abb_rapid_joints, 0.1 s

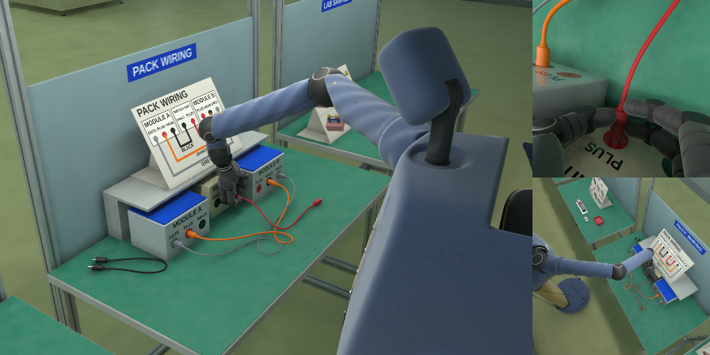R joints 95 48 -125 68 -73 -8 22, 836 -712 53, -4 -42 -91, -1 91 -42, 9, tips 0 -18 160, 15 12 160, -15 14 162. Torso joints 801. Base. Camera -50 917 1124, 38 -80 -47, -90 -43 1
MoveAbsJ [95.4,47.8,-125.4,67.8,-73.3,-7.9,22.0], vmax, fine, tool0;
g_MoveTo 8.6;
Set_thumb [0.0,-18.0,160.2];
Set_index [15.2,12.1,160.2];
Set_middle [-15.2,14.1,161.8];
Set_torso [801.4];
Set_base [0.0,0.0,0.0];

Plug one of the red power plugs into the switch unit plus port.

MoveAbsJ [95.4,47.7,-125.5,67.7,-73.2,-8.0,22.0], vmax, fine, tool0;
g_MoveTo 0.0;
Set_thumb [0.0,0.0,149.2];
Set_index [15.2,0.1,153.2];
Set_middle [-15.2,-3.9,152.8];
